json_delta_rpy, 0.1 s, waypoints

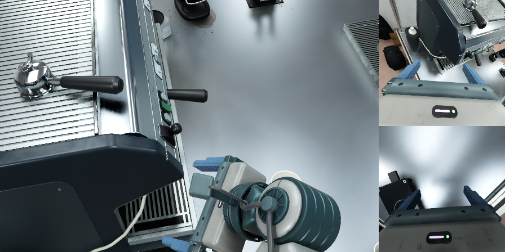R 723 -246 68, 12 24 -96, 64 -76 -11, 110. L 445 604 536, 55 53 -64, 81 -53 26, 110. Camera 124 610 1106, 63 -4 -77, -16 -98 -8

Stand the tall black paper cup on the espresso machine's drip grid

{"right": {"position": {"x": -0.7, "y": 0.0, "z": -4.4}, "rotation": {"roll": 0.1, "pitch": -0.1, "yaw": 0.0}}, "left": {"position": {"x": -0.5, "y": -0.4, "z": -2.9}, "rotation": {"roll": 0.1, "pitch": -0.1, "yaw": 0.0}}}
